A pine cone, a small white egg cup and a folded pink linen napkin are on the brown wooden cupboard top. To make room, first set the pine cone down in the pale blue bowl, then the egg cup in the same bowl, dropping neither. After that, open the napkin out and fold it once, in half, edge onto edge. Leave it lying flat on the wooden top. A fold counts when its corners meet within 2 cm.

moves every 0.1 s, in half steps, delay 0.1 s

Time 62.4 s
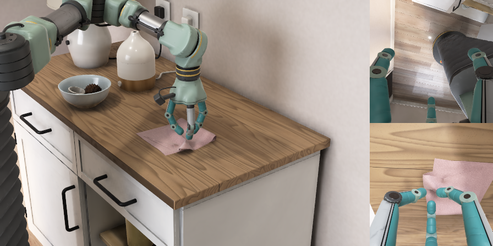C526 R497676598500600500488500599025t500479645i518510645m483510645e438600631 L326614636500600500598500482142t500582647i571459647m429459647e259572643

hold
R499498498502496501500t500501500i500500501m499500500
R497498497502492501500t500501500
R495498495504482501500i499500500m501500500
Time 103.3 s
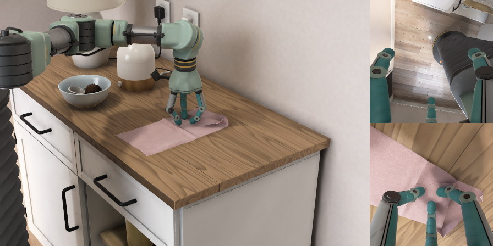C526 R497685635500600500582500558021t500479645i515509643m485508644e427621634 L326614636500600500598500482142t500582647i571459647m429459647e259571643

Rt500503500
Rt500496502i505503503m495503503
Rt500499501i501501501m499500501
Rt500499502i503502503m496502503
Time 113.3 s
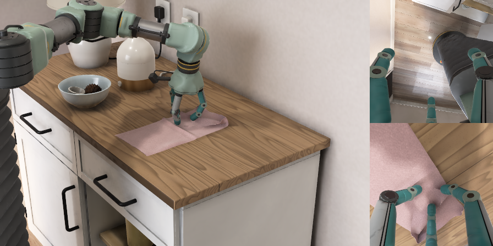C526 R495684638491598514549492587042t500471647i525514647m475515647e432612634 L326614636500600500598500482142t500582647i571459647m429459647e259571643

hold
Rm500499500
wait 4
R501498498m499499499
hold
hold
R499498498
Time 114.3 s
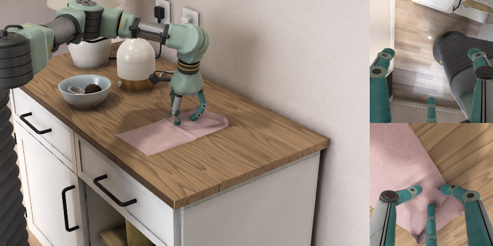C526 R495684638491599514549492587041t500471647i525514647m475514646e432612634 L326614636500600500598500481142t500582647i571459647m429459647e259571643

Rm500500501
Rt500501500
Rt500502499i497499499m501500500
Rt500506498i492496497m506497498
Rt500507498i490495497m508496497
R501498498
Rt500504499i495497498m505497498
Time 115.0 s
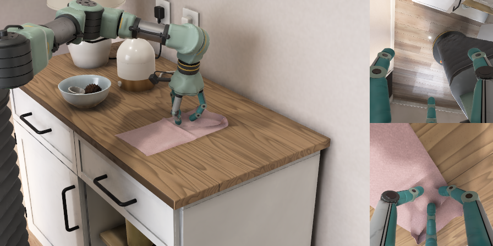C526 R495684638491599514549492587027t500477645i518510644m481511644e432612634 L326614636500600500598500481142t500582647i571459647m429459647e259571643

Rt500497502i505503503m496502503
R499496496t500496502i506504503m495503503
Rt500498501i502501502m498501502
R499498496t500499501i502501501m499501501
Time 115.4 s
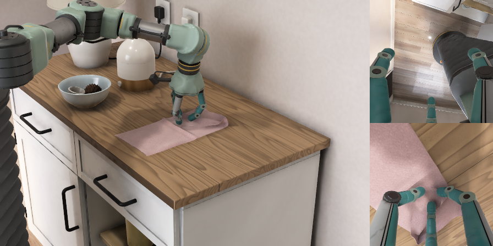C526 R495684638491599514549492587031t500476646i520512646m480512646e432612634 L326614636500600500598500481142t500582647i571459647m429459647e259571643

hold
Rt500501500i498499500m502499500
Rt500505498i493496497m506496497
R501498496t500506498i490494496m509495497
Ri493496497m507496497
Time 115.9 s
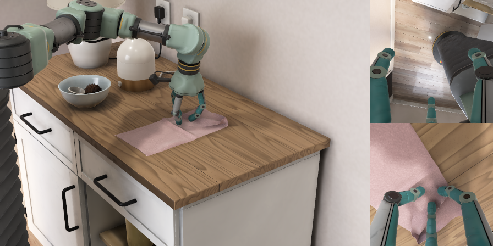C526 R495684637491599514549492587027t500478646i518511646m482511646e432612634 L326614636500600500598500482142t500582647i571459647m429459647e259571643

Rt500503499i495497498
Rt500497502i506503503m495503503
R499496498t500497501i503502502m497502502
Rt500501500i499499500m501499500
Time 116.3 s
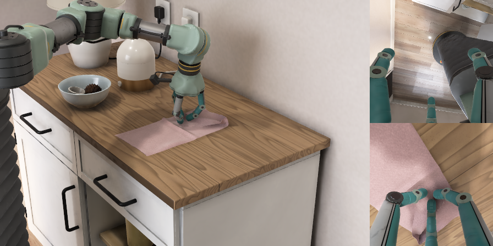C526 R495684637491599514549492587018t500481645i513508645m486509645e432612634 L326614636500600500598500482142t500582647i571459647m429459647e259571643

R499498496t500500501i500500501m500500501
Rt500503500i497498499m504498499
Rt500499501i504502502m497502502
hold
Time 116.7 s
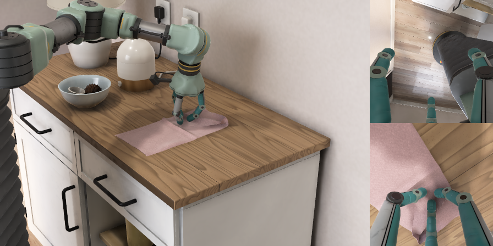C526 R495685637491599514549492587017t500482646i513508645m486508646e432612634 L326614636500600500598500481142t500582647i571459647m429459647e259571643

Rt500498501
Rt500498501
Rt500498501i501501500m498501500
R498496499t500489501i507505500m490505500
R498492499t500485500i509505500m487507500
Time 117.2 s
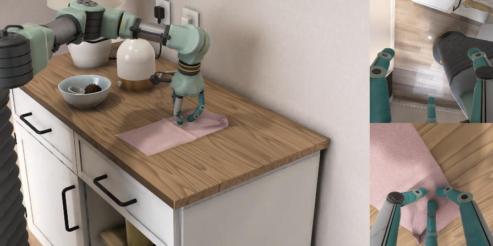C526 R495684637491599514549492587022t500481646i517510647m484510646e432612634 L326614636500600500598500482142t500582647i571459647m429459647e259571643

R498490499t500485500m490505500
Rt500490500m496502500
R498492499t500501500
R498494501t500506499i494496498m505497499
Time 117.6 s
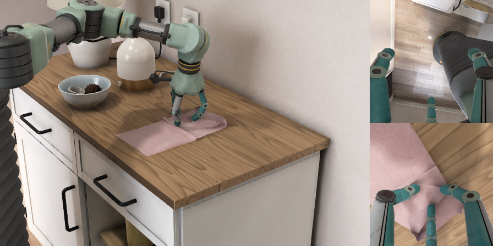C526 R495684637491599514549492587047t500465647i525514647m474515646e432612634 L326614636500600500598500482142t500582647i571459647m429459647e259571643

Rt500515496i483491493m515491494
R498498501t500520492i474485487m525486488
R498500501t500499501i506504502m496502502
R498502501
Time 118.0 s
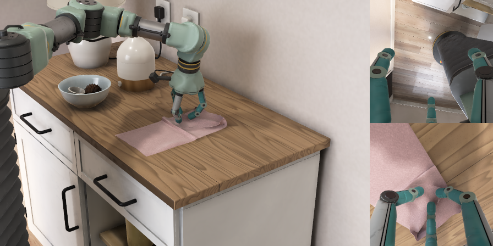C526 R495683638491599514549492587009t500483641i507504639m490505640e432612634 L326614636500600500598500481142t500582647i571459647m429459647e259571643

R498504499
R498504499
R499504498m498502500
hold
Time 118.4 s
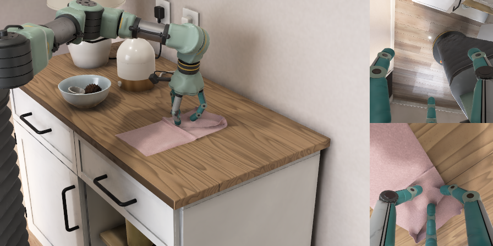C526 R495684638491599514549492587040t500472646i525514647m476513646e432612634 L326614636500600500598500481142t500582647i571459647m429459647e259571643

Rt500499500m498502500
Rt500498501
hold
Rm498501501
Rt500497501m498501501
hold
Rt500501500i497498499m501499500
Rt500506498i491495496m508496497
Rt500511496i485492494m513493495
Rt500510497i487493495m512493495
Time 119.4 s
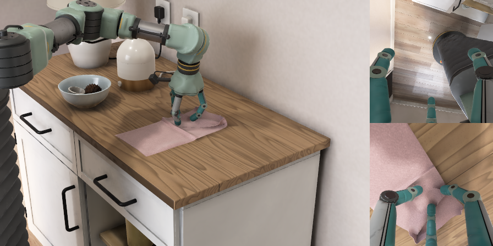C526 R495685638491599514549492587032t500475645i520512645m479512645e432613634 L326614636500600500598500482142t500582647i571459647m429459647e259571643

Rt500509497i490494496m510494496
R499496496t500493504i509505505m492505505
Rt500492504i510506506m491505506
R501496496m491505505
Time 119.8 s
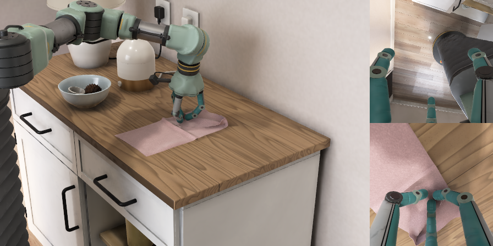C526 R495685638491599514549492587020t500480645i514508643m485509644e432613634 L326614636500600500598500482142t500582647i571459647m429459647e259571643

hold
Rt500499501i500499500m499500501
R499500496t500500501i499499500m499501501
Rt500501501i498498500m500500501
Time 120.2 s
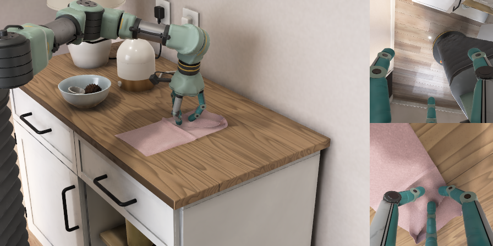C526 R495685638491599514549492587029t500477646i520512647m482511646e432613634 L326614636500600500598500481142t500582647i571459647m429459647e259571643

R501500496t500504498i493496497m505497498
R501500496t500509496i487493494m511493494
Rt500510496i487493494m512492494
Rt500505498i493496497m507496497
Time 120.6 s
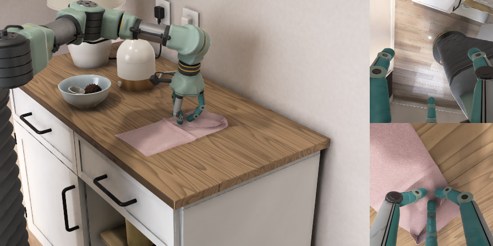C526 R495685637491599514549492587008t500486643i510506642m490506642e432613634 L326614636500600500598500481142t500582647i571459647m429459647e259571643

Rt500493503i509505504m491505504
Rt500493504i510505505m490505505
R499496498
Rt500497501i502501501m498501501
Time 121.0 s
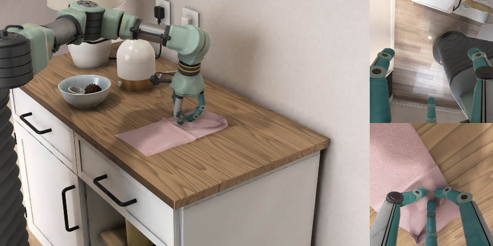C526 R495685637491599514549492587020t500482645i515509646m485509645e432613634 L326614636500600500598500481142t500582647i571459647m429459647e259571643

Rt500502499i495497498m504498499
Rt500504498i491495496m508496497
Ri492496497
Rm504498498
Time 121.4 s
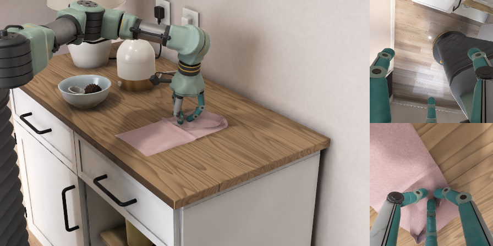C526 R495685637491599514549492587009t500485644i510505643m490506644e432613634 L326614636500600500598500481142t500582647i571459647m429459647e259571643

Rt500495502i507504503m493504503
hold
R501494498t500492502i511506503m490506503
R499486498t500494502
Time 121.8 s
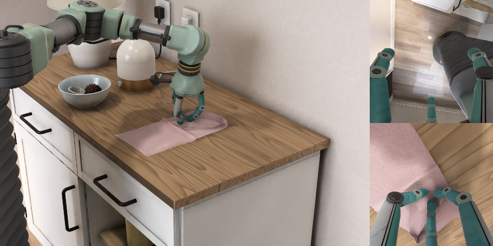C526 R495685637491599514549492587018t500482645i515508646m485508645e432613634 L326614636500600500598500482142t500582647i571459647m429459647e259571643

R501482498t500489501i508505501m489506501
R498478499502500499500t500483500i513508500m485508500
R500482500t500486500i513507500m487507500
R499486502502502501500m492505500
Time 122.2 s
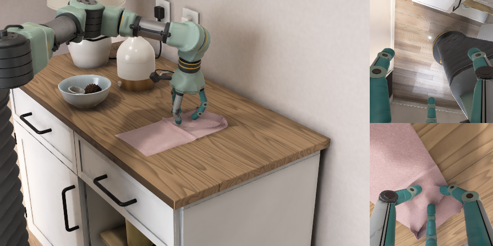C526 R495682637491598515549491587052t500465647i528516646m471517646e432611634 L326614636500600500598500482142t500582647i571459647m429459647e259571643

R499492502502502501500
R499496504502504501500
R499496504504504501500
hold
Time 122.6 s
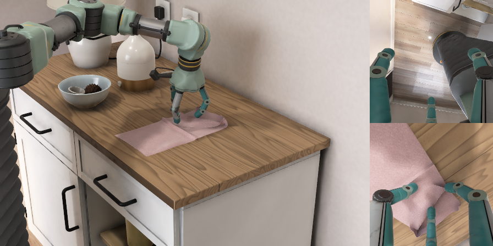C526 R496681638491598517551490586059t500462647i533518646m468519646e432610634 L326614636500600500598500481142t500582647i571459647m429459647e259571643

R499496502502502501500
R499496502502502501500
R499502502
R499510502502502501500
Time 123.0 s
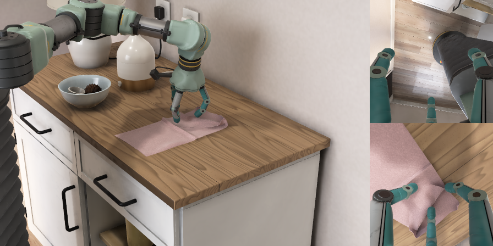C526 R496681639491598518552489585059t500462647i533518646m468519646e433610634 L326614636500600500598500481142t500582647i571459647m429459647e259571643

R500516500
R500516500
R499510498
R499504498
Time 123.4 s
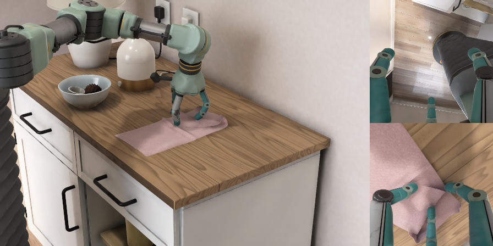C526 R496684639491598518552489584059t500462647i533518646m468519646e433612633 L326614636500600500598500481142t500582647i571459647m429459647e259571643

hold
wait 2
Rt500505499i493497499m506496499
R499502496t500511497i487493496m513492496
Rt500514496i482490494m517490494
